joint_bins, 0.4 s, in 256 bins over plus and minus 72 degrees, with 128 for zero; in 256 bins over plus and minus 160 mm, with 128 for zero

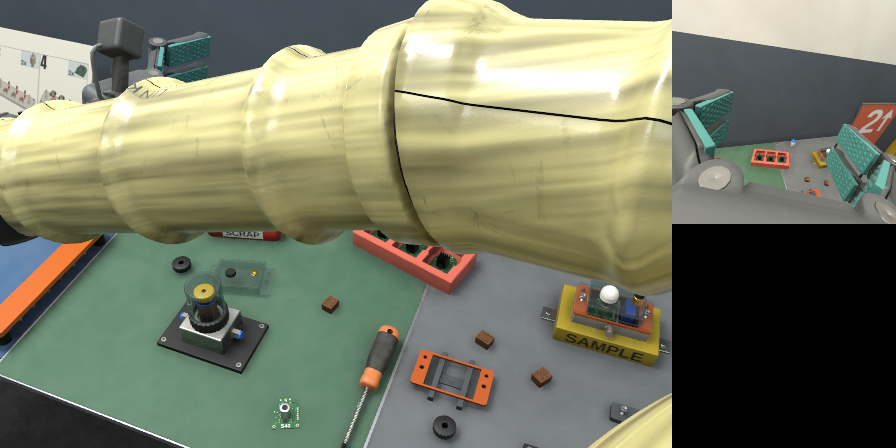R joints 150 32 55 130 -123 -97 -56, 670 -162 1298, 86 -48 -17, -51 -85 -14, 112. Torso joints 576. Camera 176 -330 1613, 72 13 -68, 17 -98 -1

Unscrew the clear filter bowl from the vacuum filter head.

128 128 128 128 128 128 128 255 128
